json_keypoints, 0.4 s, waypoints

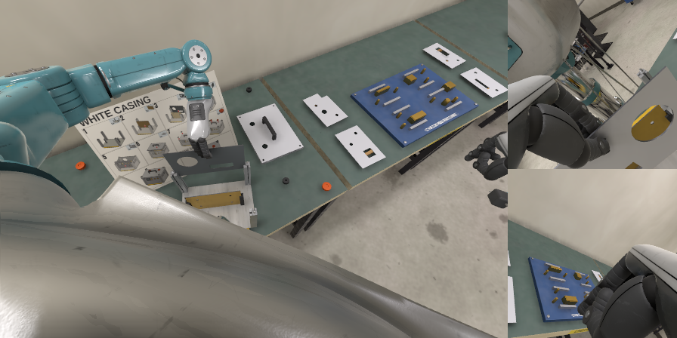R 507 -320 1155, 37 9 -92, 91 15 38, 0, tips 21 44 81, 17 47 124, 6 44 75. L 324 273 1081, -13 -10 -99, 86 49 -16, 0, tips 16 -39 124, 21 -51 126, 4 -52 125. Base. Head 23 62. Camera 76 25 1587, 44 19 -88, 39 -92 0
{"right": {"points": [462.3, -331.3, 1266.3, 497.6, -321.7, 1151.6, 515.8, -318.7, 1159.2], "thumb": [20.6, 43.7, 80.7], "index": [17.4, 46.6, 124.1], "middle": [6.0, 43.6, 74.5]}, "left": {"points": [338.8, 285.4, 1199.2, 332.4, 277.8, 1079.2, 315.2, 268.1, 1082.4], "thumb": [15.7, -39.3, 123.8], "index": [21.3, -51.2, 125.6], "middle": [3.8, -51.7, 124.7]}, "base": [0.0, 0.0, 0.000], "head": [0.401, 1.076]}

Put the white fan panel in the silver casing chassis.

{"right": {"points": [462.3, -331.3, 1266.2, 497.6, -321.7, 1151.5, 515.9, -318.7, 1159.1], "thumb": [20.6, 43.8, 80.7], "index": [17.0, 47.6, 124.8], "middle": [6.0, 43.6, 74.4]}, "left": {"points": [339.1, 283.9, 1144.3, 333.3, 277.5, 1024.2, 316.1, 267.8, 1027.2], "thumb": [17.9, -51.6, 119.6], "index": [20.2, -41.4, 121.7], "middle": [4.2, -47.3, 122.2]}, "base": [-0.1, 0.2, 0.000]}
